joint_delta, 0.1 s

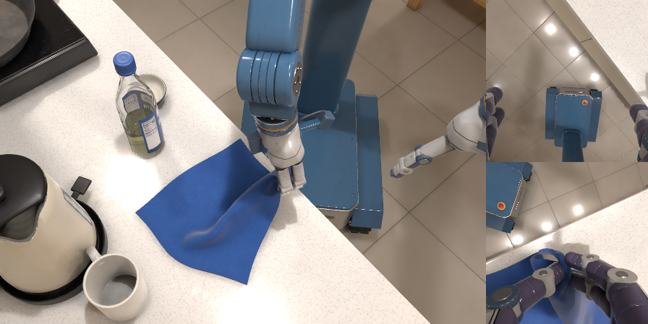R joints 141 -7 93 23 -44 -36, 591 -141 80, 8 18 -98, 90 40 14, 0, tips 0 -10 145, 12 5 148, -12 7 145. L joints 142 -17 68 14 -72 97, 620 87 188, 0 0 -100, 1 -100 0, 126, tips 0 75 145, 12 -74 147, -12 -74 147. Torso joints 727. Camera 967 -190 765, -50 -3 -86, -9 100 2

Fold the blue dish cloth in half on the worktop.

R514511527482498366500t500530481i500474485m500479489 L499500499499500500500
